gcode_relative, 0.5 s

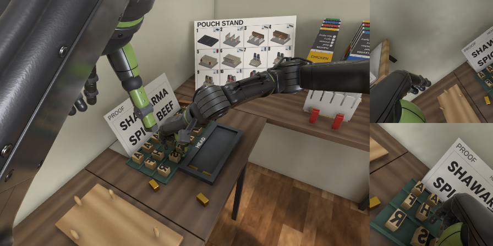R 522 -81 50, 5 0 -100, 100 6 5, 26, tips 15 19 124, 15 75 125, 6 44 74, -10 40 67, -22 39 60. L 448 116 352, 0 0 -100, -100 0 0, 96, tips 15 12 123, 21 -106 124, 4 -106 125, -13 -107 122, -28 -104 102. Base. Camera 240 256 514, 44 -63 -64, -85 -52 -7

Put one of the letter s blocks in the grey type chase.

T1 G91 G1 X0.5 Y0.3 Z-6.7 A0.0 B0.0 C0.0 S20.3
T1 M100 (thumb) -0.1 -0.4 -0.3
T1 M100 (index) 0.6 -2.3 -0.3
T1 M100 (middle) 0.1 -0.2 0.5
T1 M100 (ring) 0.1 -0.1 -0.8
T1 M100 (little) 0.0 0.5 0.0
